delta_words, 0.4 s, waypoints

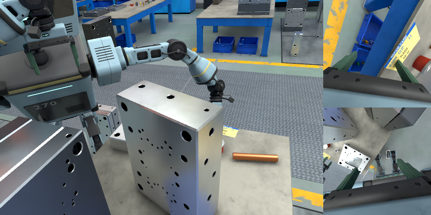R -353 257 698, -2 100 5, -92 0 -38, 110. L 229 779 1023, -6 86 -51, -11 -51 -85, 110. Camera 761, -5 53 85, 100 9 0

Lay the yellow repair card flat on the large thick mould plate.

R right 1 L left 10 up 2 away 15 tipaway 1
